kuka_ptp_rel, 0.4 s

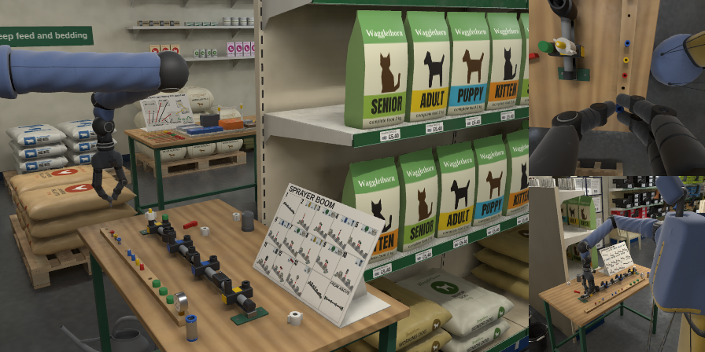R joints 89 59 -107 121 -75 -9 15, 600 -342 1015, 0 0 -100, -72 69 0, 0, tips 0 -13 177, 15 8 178, -15 11 178. Torso joints 898. Base. Camera -946 -1318 1584, 93 23 -28, 24 -97 -1

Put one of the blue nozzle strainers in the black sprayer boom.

PTP_REL {A1 -0.58, A2 8.55, A3 -0.21, A4 1.02, A5 0.20, A6 -1.14, A7 -7.63}
GRIP(0.0)
SET_torso({t1 8.6})
